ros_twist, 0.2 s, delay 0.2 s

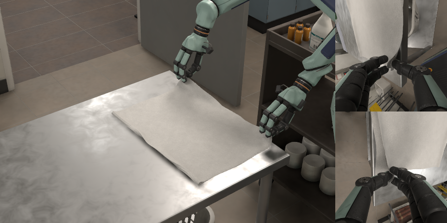R 735 -397 54, 30 31 -90, 64 64 43, 0, tips 0 -7 178, 15 5 179, -15 9 179. L 395 -105 37, 50 49 -71, -51 -50 -70, 7, tips 0 12 177, 15 -16 178, -15 -17 178. Camera 483 1478 1191, 14 -81 -57, -99 -17 0

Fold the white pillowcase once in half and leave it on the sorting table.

right_twist: {linear: {x: 0.000, y: 0.000, z: 0.000}, angular: {x: 0.00, y: 0.00, z: 0.00}}
right_gripper: {position: 0.000}
right_thumb: {thumb_x: 0.000, thumb_y: 0.000, thumb_z: 0.000}
right_index: {index_x: 0.000, index_y: 0.000, index_z: 0.000}
right_middle: {middle_x: 0.000, middle_y: 0.000, middle_z: 0.000}
left_twist: {linear: {x: 0.000, y: 0.000, z: 0.000}, angular: {x: 0.00, y: 0.00, z: 0.00}}
left_gripper: {position: 0.000}
left_thumb: {thumb_x: 0.000, thumb_y: -0.015, thumb_z: 0.000}
left_index: {index_x: 0.000, index_y: 0.011, index_z: 0.000}
left_middle: {middle_x: 0.000, middle_y: 0.011, middle_z: 0.000}
